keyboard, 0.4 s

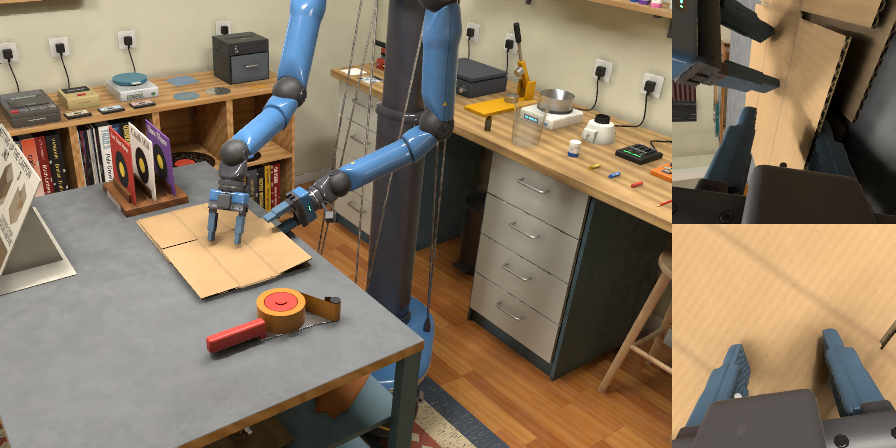R -263 899 1564, -9 89 -45, -98 0 20, 62. L -142 886 1616, -78 34 -52, 29 94 19, 45. Base. Camera 931, 2 48 88, 100 -3 0

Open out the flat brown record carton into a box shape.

R> a13 r48 w44 k5 j1 x40 L> d3 r2 w2 k1 j2 x40
